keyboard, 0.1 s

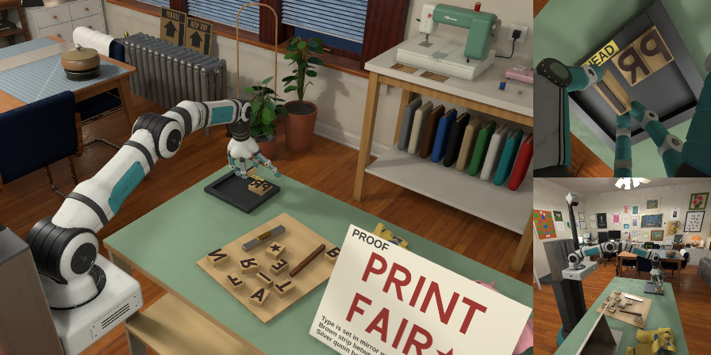R -58 970 1479, 9 99 10, -63 14 -76, 36, tips 0 -47 147, 111 -36 129, 8 14 148, -8 14 148, -111 -36 129. Base. Camera 1044, 1 56 83, 100 -1 0

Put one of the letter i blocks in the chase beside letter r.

> a1 f3 s1 i1 x15
